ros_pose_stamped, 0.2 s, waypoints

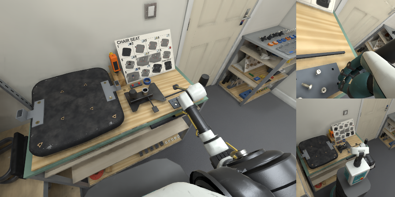R 459 -446 55, 5 -5 -100, 74 -67 7, 1, tips 15 37 125, 24 52 125, 6 55 125, -10 42 59, -21 41 54. Base. Head -20 50. Camera 72 -31 677, 59 -22 -78, -34 -94 0
pose: {position: {x: 0.4590, y: -0.4457, z: 0.0549}, orientation: {x: 0.913, y: 0.407, z: 0.015, w: 0.033}}
gripper: {position: 0.0009}
thumb: {thumb_x: 0.0151, thumb_y: 0.0375, thumb_z: 0.1248}
index: {index_x: 0.0239, index_y: 0.0521, index_z: 0.1251}
middle: {middle_x: 0.0058, middle_y: 0.0546, middle_z: 0.1254}
ring: {ring_x: -0.0097, ring_y: 0.0418, ring_z: 0.0592}
little: {little_x: -0.0214, little_y: 0.0410, little_z: 0.0539}
base: {forward: 0.0000, left: 0.0000, turn_left: 0.000}
head: {pan: -0.348, tilt: 0.873}

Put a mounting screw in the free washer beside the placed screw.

pose: {position: {x: 0.4578, y: -0.4451, z: 0.0652}, orientation: {x: 0.913, y: 0.407, z: 0.015, w: 0.032}}
gripper: {position: 0.0000}
thumb: {thumb_x: 0.0152, thumb_y: 0.0436, thumb_z: 0.1233}
index: {index_x: 0.0233, index_y: 0.0501, index_z: 0.1243}
middle: {middle_x: 0.0057, middle_y: 0.0500, middle_z: 0.1233}
ring: {ring_x: -0.0098, ring_y: 0.0419, ring_z: 0.0589}
little: {little_x: -0.0209, little_y: 0.0402, little_z: 0.0546}
